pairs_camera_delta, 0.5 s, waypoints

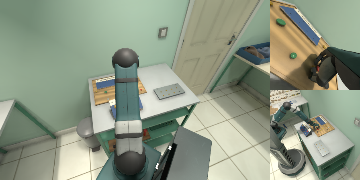R -63 9 1022, 12 67 73, -22 -70 68, 4, tips 18 33 107, 19 61 108, 6 43 74. Base. Head -60 46. Camera 748, 0 -70 -72

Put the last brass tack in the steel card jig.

position x=-1 y=+4 z=+4 grip=-4 thumb thumb_x=+0 thumb_y=+5 thumb_z=+0 index index_x=+0 index_y=-5 index_z=+0 middle middle_x=+0 middle_y=+0 middle_z=+0 | base forward=+0 left=+0 turn_left=+0.0
